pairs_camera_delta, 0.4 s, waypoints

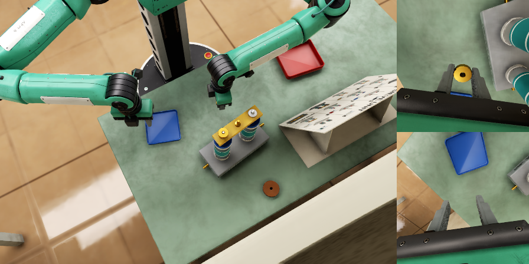R -181 -30 1001, 4 35 94, 100 0 -5, 47. L 79 -106 1133, 5 36 93, 16 92 -36, 30. Base. Camera 1155, -5 -36 -93

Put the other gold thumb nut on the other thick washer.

R: position x=+0 y=+0 z=+0 rotation rx=+0.0 ry=-0.1 rz=+0.0 | L: position x=+16 y=-41 z=-144 rotation rx=+0.2 ry=+0.0 rz=+0.0 grip=-12 | base forward=+0 left=+0 turn_left=+0.0
